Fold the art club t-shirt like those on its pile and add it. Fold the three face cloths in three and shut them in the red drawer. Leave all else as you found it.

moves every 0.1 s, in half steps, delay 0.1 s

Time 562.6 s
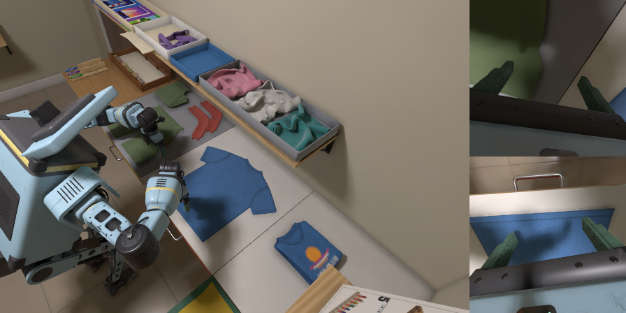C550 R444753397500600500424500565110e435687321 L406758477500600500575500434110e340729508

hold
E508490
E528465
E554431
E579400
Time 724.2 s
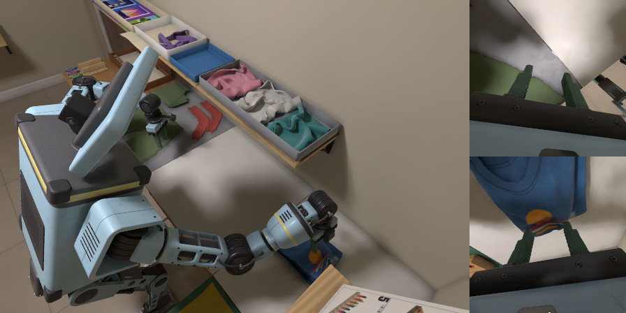C550 R582737342519596479583496556050e505710325 L417742474511598487472490405050e337685501

R514502497514528493500
R516502497516530493500
R514502499516530493500
R514500499516528493500
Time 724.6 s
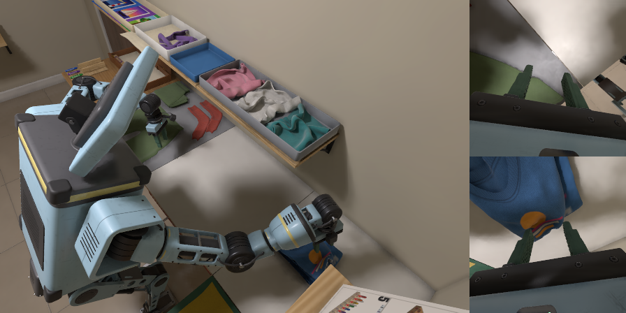C550 R585737342519597485592487536050e505709326 L417742474511598487472490405050e337685501

R514500499516528493500
R516500499516530493500
R516502499516530493500
R516500499516530493500
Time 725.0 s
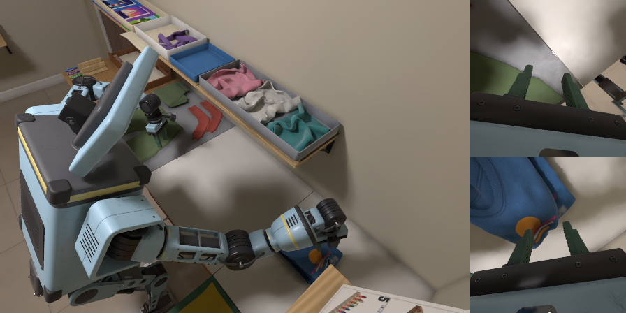C550 R588737342522597493597479513050e505708327 L417742474511598487472490405050e337685501

R516500499516528493500
R514500499516530495500
R516500499516530495500
R516500499514528493500
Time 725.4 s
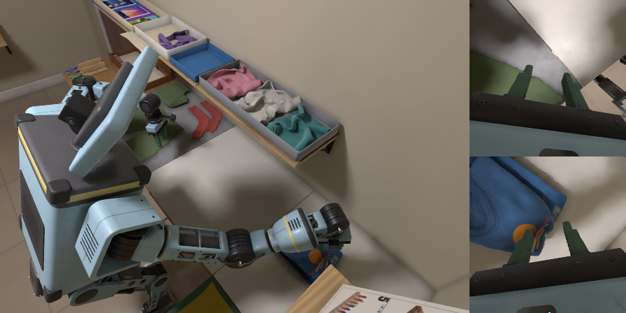C550 R592737341525597499596476488050e506708328 L417742474511598487472490405050e337685501

R516500497514530493500
R514500497516530493500
R514500497516530493500
R514500497516530493500
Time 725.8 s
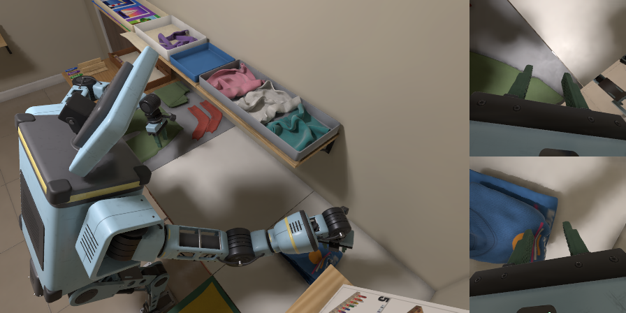C550 R595737341530595504590474464050e506708329 L417742474511598487472490405050e337685501

R514500499516528493500
R514500499514526493500e498504496
R512500499512522495500
R510500498508516498500
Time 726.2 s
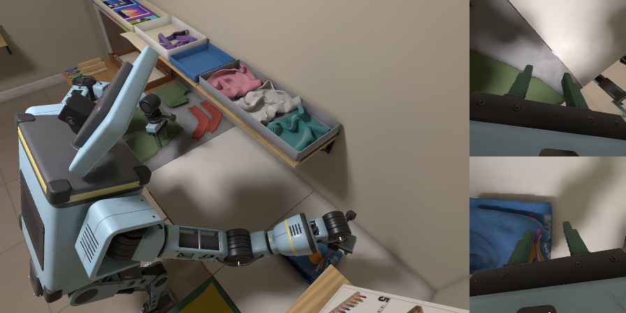C550 R598737341535593508579475444050e505709329 L417742474511598487472490405050e337685501

R506502500506512498500
R504500500504508498500
hold
hold
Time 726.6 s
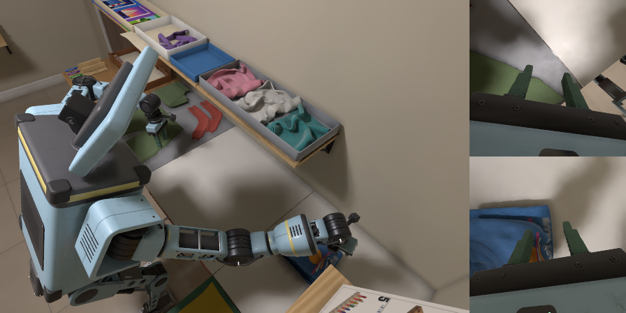C550 R599737340537592509574476437050e505709329 L417742474511598487472490405050e337685501

hold
R494508500
R488518499500500500505
R484526497
R484530495
